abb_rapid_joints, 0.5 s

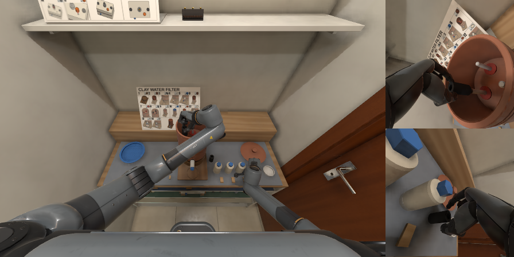R joints -4 35 -37 75 -33 -51 73, 461 -395 75, -2 -45 -89, 96 -25 11, 26, tips 17 17 124, 26 76 125, 6 44 75, -13 40 67. L joints 36 0 -46 79 -24 -111 59, 566 45 363, -9 44 -89, -91 -41 -11, 12, tips 16 -25 124, 25 -64 125, 6 -45 63, -14 -43 56. Torso joints 926. Base. Head 0 50. Camera 127 0 876, 64 0 -77, 0 -100 0
T_ROB_R: MoveAbsJ [-3.9,34.7,-37.2,75.5,-33.5,-50.7,72.5], vmax, fine, tool0;
T_ROB_R: g_MoveTo 26.2;
T_ROB_R: Set_thumb [16.7,17.0,124.0];
T_ROB_R: Set_index [26.1,75.5,125.2];
T_ROB_R: Set_middle [5.6,43.8,74.8];
T_ROB_R: Set_ring [-13.1,40.5,66.5];
T_ROB_L: MoveAbsJ [36.3,-0.2,-46.0,79.2,-24.2,-111.5,58.6], vmax, fine, tool0;
T_ROB_L: g_MoveTo 12.2;
T_ROB_L: Set_thumb [16.4,-25.5,123.7];
T_ROB_L: Set_index [25.0,-63.7,125.4];
T_ROB_L: Set_middle [5.6,-44.7,63.5];
T_ROB_L: Set_ring [-13.6,-43.2,56.5];
Set_torso [925.7];
Set_base [0.0,0.0,0.0];
Set_head [0.0,50.0];

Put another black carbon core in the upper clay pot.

T_ROB_R: MoveAbsJ [-3.7,34.7,-37.2,75.2,-33.5,-50.6,72.5], vmax, fine, tool0;
T_ROB_R: g_MoveTo 26.0;
T_ROB_R: Set_thumb [16.6,16.9,124.0];
T_ROB_R: Set_index [26.2,75.4,125.2];
T_ROB_R: Set_middle [5.6,43.9,74.4];
T_ROB_R: Set_ring [-13.3,40.5,66.1];
T_ROB_L: MoveAbsJ [35.7,-0.2,-46.3,78.5,-24.3,-110.6,59.3], vmax, fine, tool0;
T_ROB_L: g_MoveTo 0.0;
T_ROB_L: Set_thumb [18.8,-36.0,121.7];
T_ROB_L: Set_index [24.0,-54.0,122.2];
T_ROB_L: Set_middle [5.6,-44.8,63.5];
T_ROB_L: Set_ring [-13.5,-43.3,56.5];
Set_head [0.2,50.0];
